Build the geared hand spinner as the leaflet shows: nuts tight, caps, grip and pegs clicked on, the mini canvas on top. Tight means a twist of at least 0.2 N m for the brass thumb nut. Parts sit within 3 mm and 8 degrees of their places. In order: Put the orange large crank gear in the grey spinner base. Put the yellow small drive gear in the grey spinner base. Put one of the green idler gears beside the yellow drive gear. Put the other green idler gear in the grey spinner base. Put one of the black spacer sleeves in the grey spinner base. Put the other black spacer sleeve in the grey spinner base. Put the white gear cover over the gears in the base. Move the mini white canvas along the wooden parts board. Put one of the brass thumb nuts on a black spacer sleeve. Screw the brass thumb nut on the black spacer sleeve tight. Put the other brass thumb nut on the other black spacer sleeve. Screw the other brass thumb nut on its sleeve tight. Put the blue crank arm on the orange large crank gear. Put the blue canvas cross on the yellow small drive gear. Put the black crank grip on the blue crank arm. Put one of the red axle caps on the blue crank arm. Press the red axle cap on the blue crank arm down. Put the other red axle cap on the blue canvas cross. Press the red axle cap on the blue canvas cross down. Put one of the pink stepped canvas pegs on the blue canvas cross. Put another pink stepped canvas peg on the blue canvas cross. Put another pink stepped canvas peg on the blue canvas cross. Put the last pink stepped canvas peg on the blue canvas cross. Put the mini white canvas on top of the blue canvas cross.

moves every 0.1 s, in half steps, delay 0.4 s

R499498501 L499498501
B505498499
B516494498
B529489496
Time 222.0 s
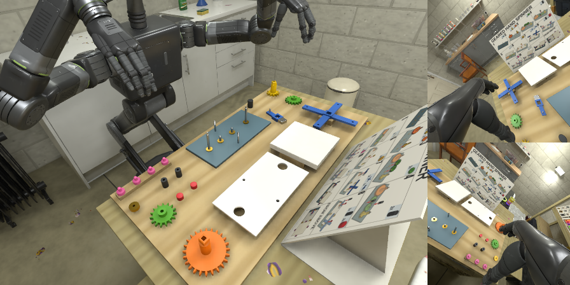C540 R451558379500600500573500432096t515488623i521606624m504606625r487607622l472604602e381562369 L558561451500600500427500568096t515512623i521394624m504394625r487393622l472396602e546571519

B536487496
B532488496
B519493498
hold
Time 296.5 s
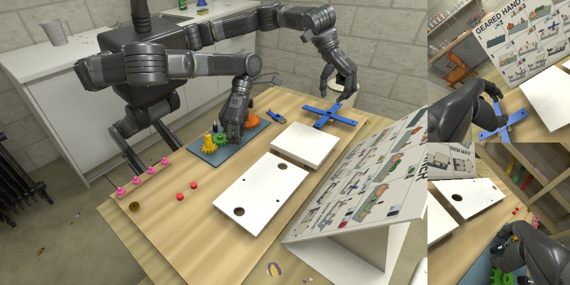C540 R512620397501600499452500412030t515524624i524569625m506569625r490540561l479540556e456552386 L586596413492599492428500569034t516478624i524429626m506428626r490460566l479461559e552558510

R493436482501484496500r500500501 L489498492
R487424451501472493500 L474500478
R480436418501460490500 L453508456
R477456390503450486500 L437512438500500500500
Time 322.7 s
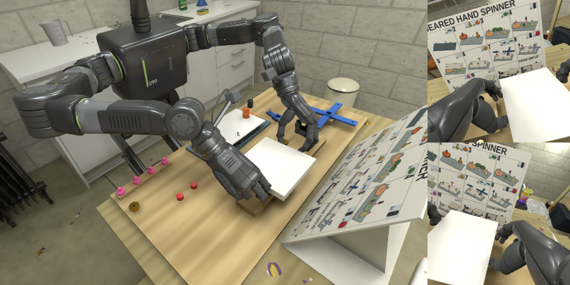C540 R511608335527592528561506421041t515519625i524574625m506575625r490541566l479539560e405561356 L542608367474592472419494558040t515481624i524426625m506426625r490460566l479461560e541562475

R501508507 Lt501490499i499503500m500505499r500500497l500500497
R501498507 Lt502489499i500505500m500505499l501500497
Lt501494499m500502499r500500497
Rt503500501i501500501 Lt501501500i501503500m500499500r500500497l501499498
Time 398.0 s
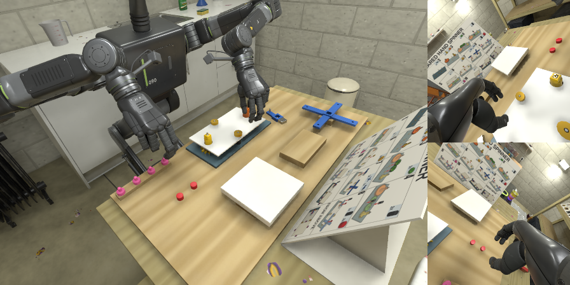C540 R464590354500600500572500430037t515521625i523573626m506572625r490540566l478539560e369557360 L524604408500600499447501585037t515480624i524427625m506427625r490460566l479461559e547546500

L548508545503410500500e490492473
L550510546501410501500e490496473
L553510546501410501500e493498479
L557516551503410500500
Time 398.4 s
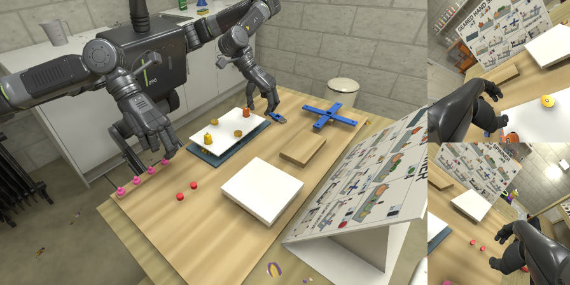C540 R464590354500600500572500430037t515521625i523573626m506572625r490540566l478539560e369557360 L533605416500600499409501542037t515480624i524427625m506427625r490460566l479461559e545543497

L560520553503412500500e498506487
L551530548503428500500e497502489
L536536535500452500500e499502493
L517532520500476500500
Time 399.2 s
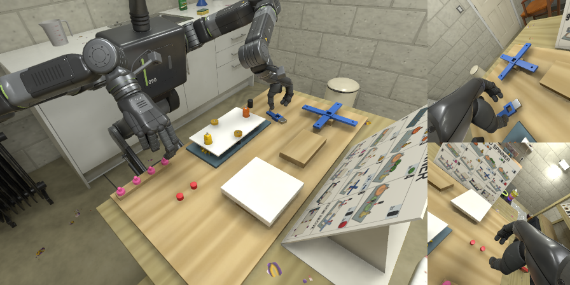C540 R464590354500600500572500430037t515521625i523573626m506572625r490540566l478539560e369557360 L551614431499600500413499451037t515480624i524427625m506427625r490460566l479461559e544544492

hold
L500514500
L501530501500502500500
L501540501
L500536503
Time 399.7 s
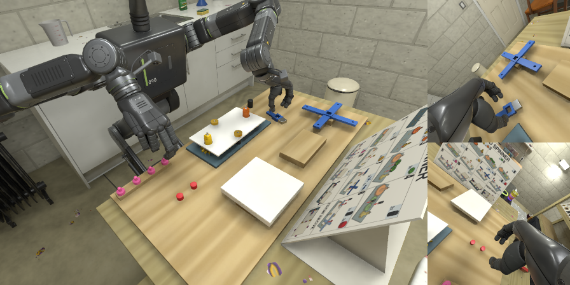C540 R464590354500600500572500430037t515521625i523573626m506572625r490540566l478539560e369557360 L551614431500600500414500449037t515480624i524427625m506427625r490460566l479461559e544544492

L500530503
L500526503
L500514503
hold
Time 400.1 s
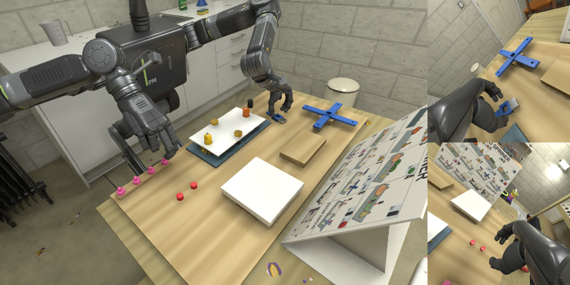C540 R464590354500600500572500430037t515521625i523573626m506572625r490540566l478539560e369557360 L551621431500600500413500450037t515480624i524427625m506427625r490460566l479461559e545548491

hold
Lt500498500i500502500m500503500
Lt500496500i500504500m500505500
Lt500496500i500504500m500505500
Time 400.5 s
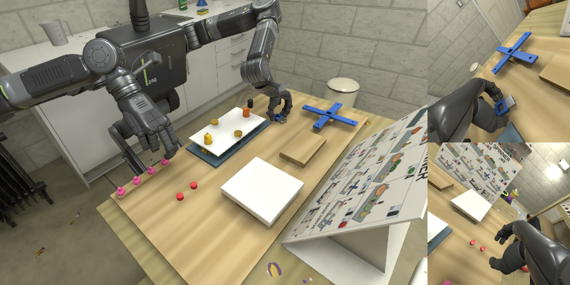C540 R464590354500600500572500430037t515521625i523573626m506572625r490540566l478539560e369557360 L551624431500600500413500450037t515480624i524427625m506427625r490460566l479461559e546550490

Lt500496500i500504500m500505500
Lt500497500i500504500m500505500
Lt500501500i500504500m501500500
Lt499500500i499500500m500501499
Lt500494499i499501500m500503499
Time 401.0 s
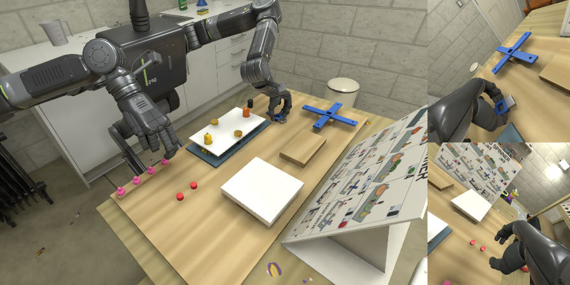C540 R464590354500600500572500430037t515521625i523573626m506572625r490540566l478539560e369557360 L551624431500600500413500450029t515476624i524432625m506432626r490460566l479461559e546550490

Lt501487497i499503499m500506498r500500497l500500498
Lt501484496i499506498m500508497
Lt501486497i499507498r500500497l501500497
Lr500500497
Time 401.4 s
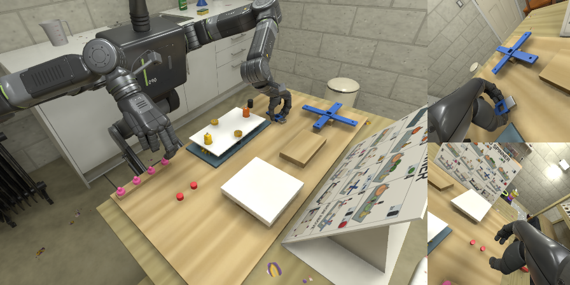C540 R464590354500600500572500430037t515521625i523573626m506572625r490540566l478539560e369557360 L551624431500600500413500450028t515476624i523433625m506434625r490460566l479461559e546550490

L497486503500506500500r500500497l501499498
L493466501500516500500r500500497l500500498
L484448499499532499500r500500497l500500498
L473442499499546499500e496460533
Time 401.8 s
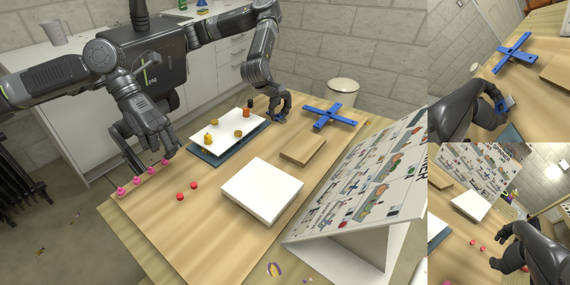C540 R464590354500600500572500430037t515521625i523573626m506572625r490540566l478539560e369557360 L551624431500600500413500450025t515474624i523434625m506434625r490460562l479460556e546550490

L463448497500554500500r500499498l500499498e495462531
L459456496500558500500e496468533
L458464495500558500500
L458466495500558500500r499499499l500499499
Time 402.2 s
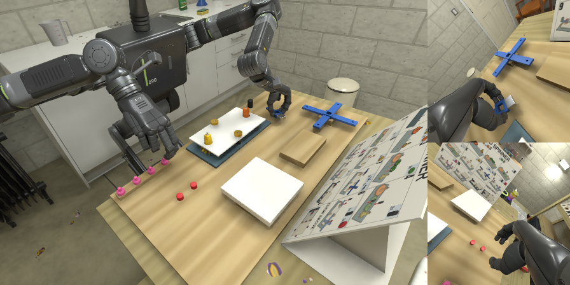C540 R464590354500600500572500430037t515521625i523573626m506572625r490540566l478539560e369557360 L549617431500600500406500466025t515474624i523434625m506434625r491460559l479460554e545545494

L459468496500558500500
L456470496499558501500
L453470496499558501500r500499499l500500499e502490535
L452470495499558501500e499488533
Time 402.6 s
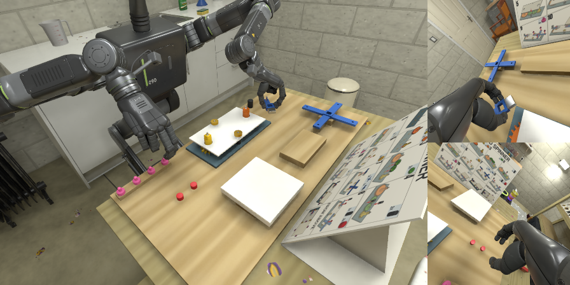C540 R464590354500600500572500430037t515521625i523573626m506572625r490540566l478539560e369557360 L541610429500600500400500504025t515474624i523434625m506434625r490459557l479459552e545540500

L448472493500558500500
L443472495500558500500
L446480495500548500500
L458496495499532501500
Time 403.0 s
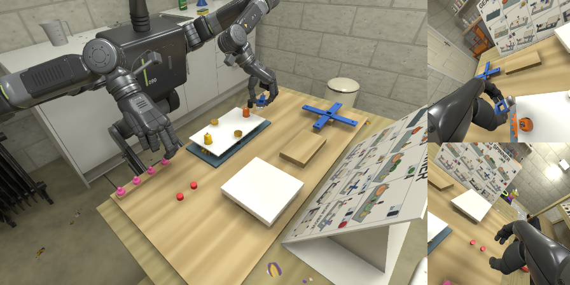C540 R464590354500600500572500430037t515521625i523573626m506572625r490540566l478539560e369557360 L532604428500600500409500540025t515474624i523434625m506434625r490458556l478458551e545538507

L472508497499516501500
hold
hold
hold
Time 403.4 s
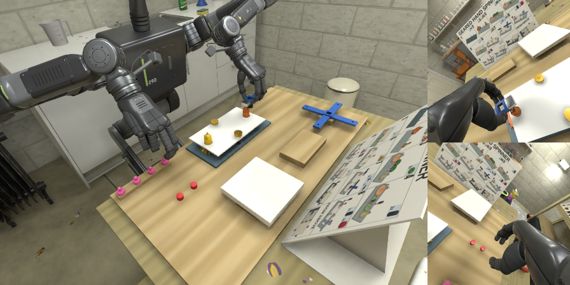C540 R464590354500600500572500430037t515521625i523573626m506572625r490540566l478539560e369557360 L523601426500600500426500567025t515474624i523434625m506434625r490458556l478458551e545538510

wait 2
L501500501500500503500
L501502501499500504500
L503502500496502507500
L503502500496502507500
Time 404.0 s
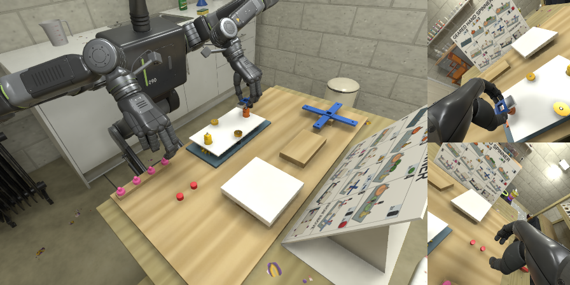C540 R464590354500600500572500430037t515521625i523573626m506572625r490540566l478539560e369557360 L521602426500600500427500569025t515474624i523434625m506434625r490458556l478458551e546538509

L503504503496502507500
L500508503
L500510503
L499510501
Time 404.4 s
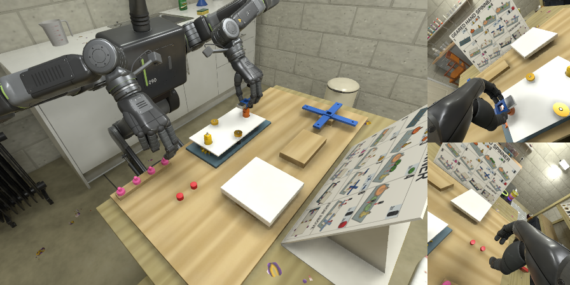C540 R464590354500600500572500430037t515521625i523573626m506572625r490540566l478539560e369557360 L521603426496600498428499569025t515474624i523434625m506434625r490458556l478458551e547540511

L499508501
L499510501
L500510503
L500510503
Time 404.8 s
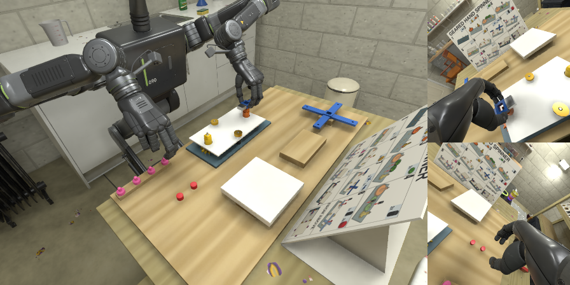C540 R464590354500600500572500430037t515521625i523573626m506572625r490540566l478539560e369557360 L521605426494600497428498570025t515474624i523434625m506434625r490458556l478458551e547542511

L500510503
L500510503e497498494
L500510503e497498494
L500508503
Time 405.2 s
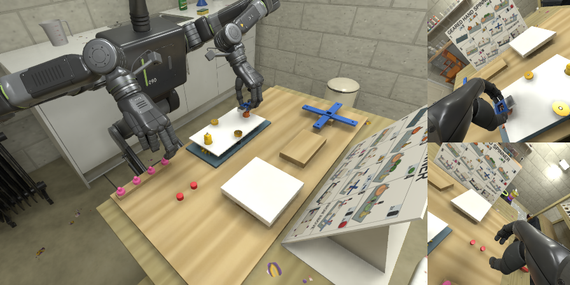C540 R464590354500600500572500430037t515521625i523573626m506572625r490540566l478539560e369557360 L521607426494600497428498570025t515474624i523434625m506434625r490458556l478458551e548543511

L500506503
hold
L500502503
hold
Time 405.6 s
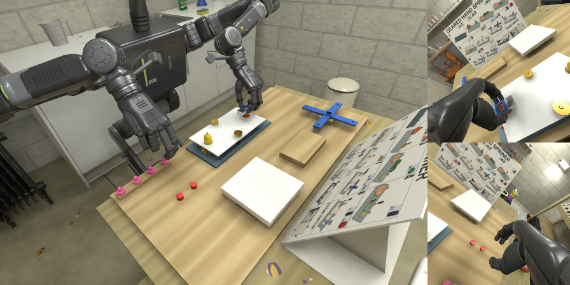C540 R464590354500600500572500430037t515521625i523573626m506572625r490540566l478539560e369557360 L521610426494600497428498570025t515474624i523434625m507434625r490458556l478458551e548543510

hold
L500498503
hold
hold
hold
L500498503
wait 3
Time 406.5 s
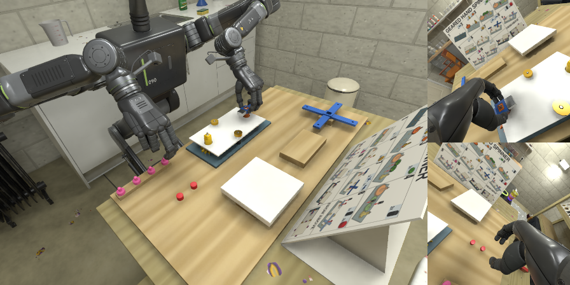C540 R464590354500600500572500430037t515521625i523573626m506572625r490540566l478539560e369557360 L521610426494600497428498570025t516475624i523434625m506435625r490458556l478458551e548543510

Lt500490498i500504499m500505499r500499500
Lt500497500i500501500m500501500r500499500
Lt500501500i500499500m500499500r500501500
Lt500501500i500498500m500499500r500501500
Lt500502500i500498500m500498500
Lt500502500i500497500m500498500
Lt500506500i500494500m500493500r500500502l500501501
Lt500505500i500494500m500493500r500500504l500501503
